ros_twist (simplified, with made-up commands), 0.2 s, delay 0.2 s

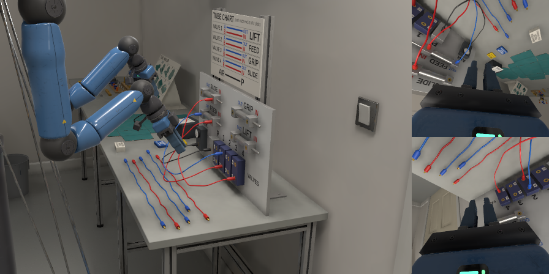R 478 -92 210, 53 -12 -84, 39 91 11, 18. L 483 286 307, 45 25 -86, -57 82 -6, 19. Base. Camera 30 -1515 734, 34 89 -31, 94 -35 2

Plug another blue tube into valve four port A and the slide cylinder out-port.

right_twist: {linear: {x: 0.008, y: -0.027, z: -0.012}, angular: {x: 0.25, y: 0.02, z: -0.89}}
right_gripper: {position: 0.019}
left_twist: {linear: {x: 0.000, y: 0.120, z: -0.087}, angular: {x: -0.10, y: 0.09, z: 0.69}}
left_gripper: {position: 0.019}
cmd_vel: {linear: {x: 0.000, y: 0.000}, angular: {z: 0.00}}
